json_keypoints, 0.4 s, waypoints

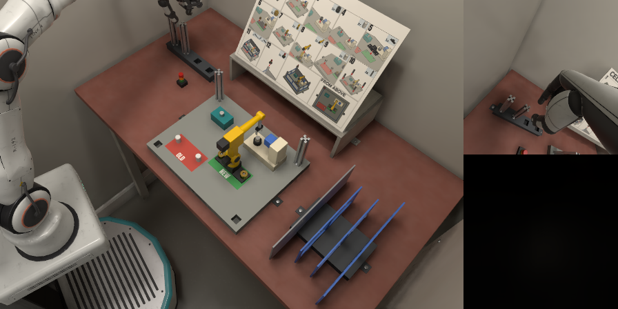R 679 338 201, 4 -1 -100, 98 17 4, 16, tips 21 41 176, 21 94 179, 9 62 105, -14 57 94, -31 55 85. Base. Camera 288 -578 956, 28 45 -85, 85 -53 0
{"arm": {"points": [674.5, 338.9, 321.1, 661.5, 334.8, 200.6, 696.6, 340.8, 201.8], "thumb": [21.3, 40.6, 176.2], "index": [21.3, 93.7, 178.7], "middle": [9.2, 61.5, 105.4], "ring": [-14.3, 57.2, 93.7], "little": [-30.7, 55.2, 85.1]}, "base": [0.0, 0.0, 0.000]}

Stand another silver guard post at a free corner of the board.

{"arm": {"points": [673.5, 344.5, 303.8, 660.7, 341.5, 183.2, 695.9, 347.7, 184.6], "thumb": [20.8, 40.7, 176.3], "index": [21.1, 93.1, 178.5], "middle": [9.0, 61.8, 105.1], "ring": [-14.4, 58.1, 92.5], "little": [-30.5, 55.6, 84.8]}, "base": [0.3, 0.9, 0.000]}
